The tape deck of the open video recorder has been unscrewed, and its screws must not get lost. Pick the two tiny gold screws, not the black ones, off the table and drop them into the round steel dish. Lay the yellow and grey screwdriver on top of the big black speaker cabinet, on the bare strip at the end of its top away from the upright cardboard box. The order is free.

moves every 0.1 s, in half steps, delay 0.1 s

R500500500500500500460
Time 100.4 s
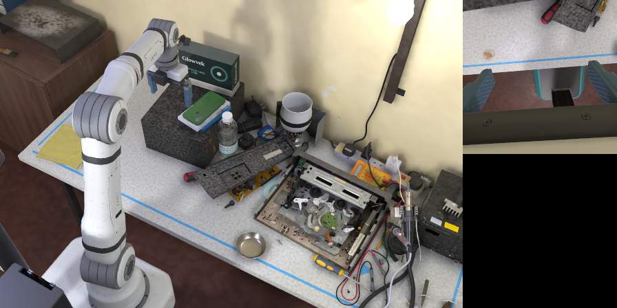C550 R454770527500600499587499451110e430696438

R504508493500506500460
R513518482500514500460
R523532466501522499500
R532542455501530499460
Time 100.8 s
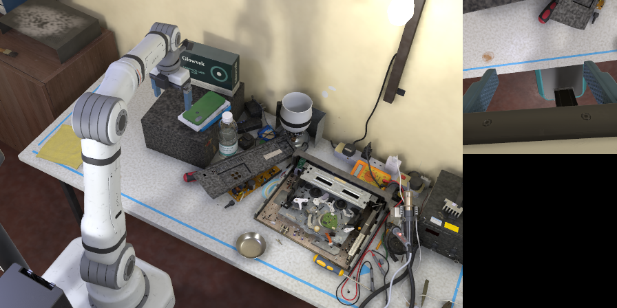C550 R456772525500600499584499445096e431696437

R537548450501534499460
R539552448501534499460
R537552447501536499460
R537552447501536499460
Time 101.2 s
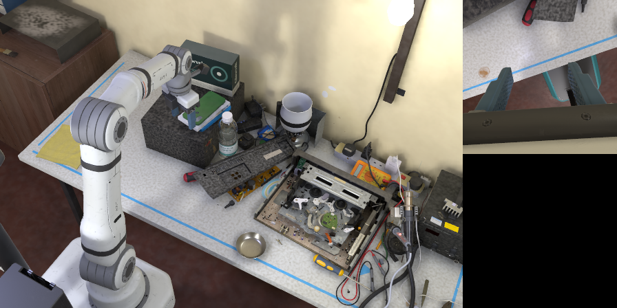C550 R463783514501600500568500426060e432694432

R537552450503536497462
R537552450503536497500
R537550447500536497500
R537552447500536497500
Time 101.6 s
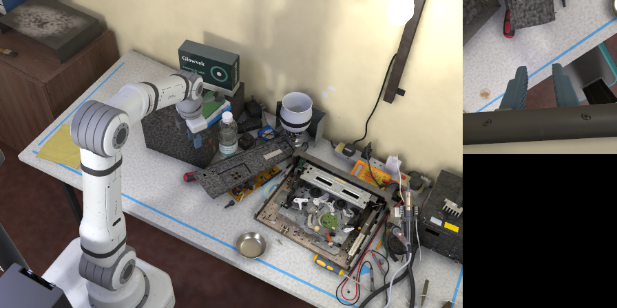C550 R472794503503600502545500411024e433693428

R537552447500536497500
R537552447500534497500
R537552447500534497500
R539552448500536497500
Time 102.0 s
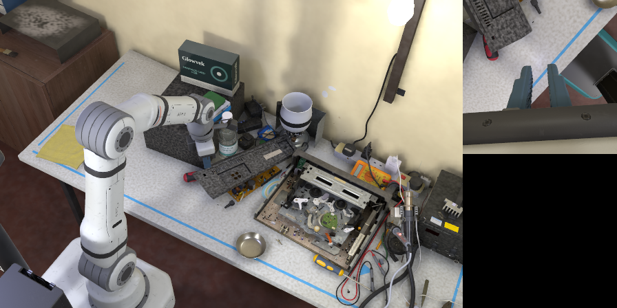C550 R480806491505600501521500402017e436693427

R539552445500536497500
R539552445500536497500
R537552447500536497500
R537550447500536497500
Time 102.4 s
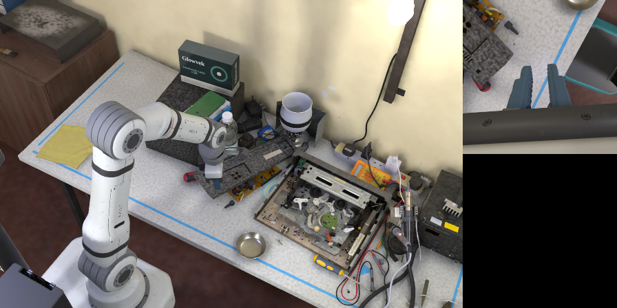C550 R488817480506600500494500400017e440694428

R537550447500536497500
R537552447499536499500
R537552447499534499500
R537552447499536496500
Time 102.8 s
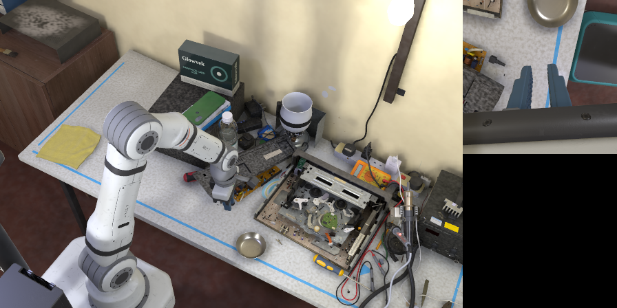C550 R496828469507600497467500406017e448697430

R536550448499534496500
R535548450499532499500
R529538458499526499500
R520526472499520499500
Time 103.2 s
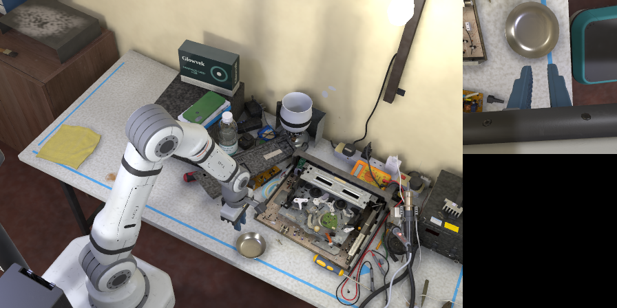C550 R504839458507600495445500416017e459701432

R510514485499512499500
hold
hold
hold
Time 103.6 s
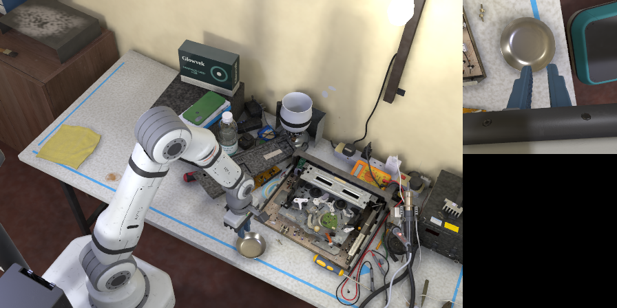C550 R506842455508600494439500421017e463703432

R500500500
hold
R510506502
R527516505
R547530508
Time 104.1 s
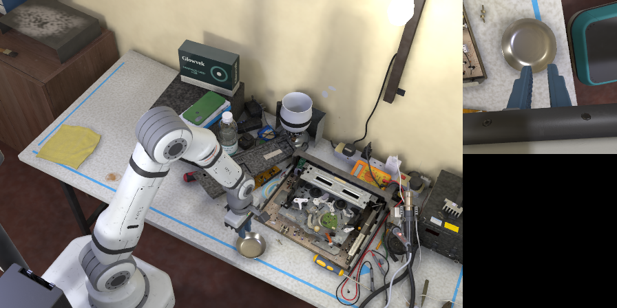C550 R508843455508600494439500421017e463703432

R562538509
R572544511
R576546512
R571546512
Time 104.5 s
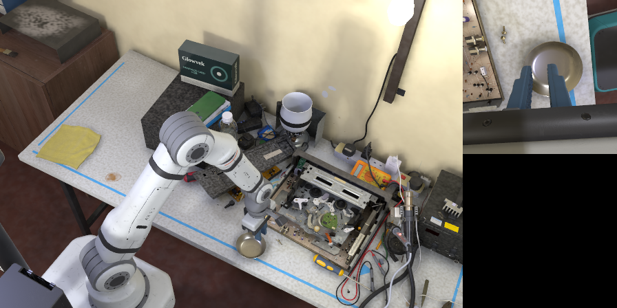C550 R521851458507600494439499421017e474711436

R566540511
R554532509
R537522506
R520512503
